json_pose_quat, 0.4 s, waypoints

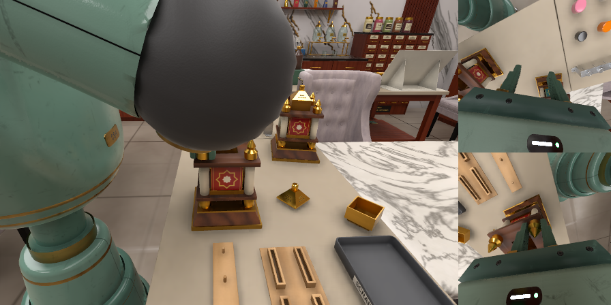R 308 -2 172, 0 -1 -100, -98 18 0, 25. L 364 332 250, 0 0 -100, 57 82 0, 54. Base. Camera 325 -437 386, 7 89 -44, 100 -7 2
{"right": {"position": [0.308, -0.002, 0.172], "rotation": [0.002, 0.640, -0.769, 0.003], "gripper": 0.025}, "left": {"position": [0.364, 0.332, 0.250], "rotation": [0.000, 0.301, 0.954, -0.001], "gripper": 0.054}, "base": [0.000, 0.000, 0.000]}

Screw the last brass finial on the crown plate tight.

{"right": {"position": [0.308, -0.002, 0.173], "rotation": [0.002, 0.641, -0.767, 0.003], "gripper": 0.040}, "left": {"position": [0.365, 0.333, 0.250]}}
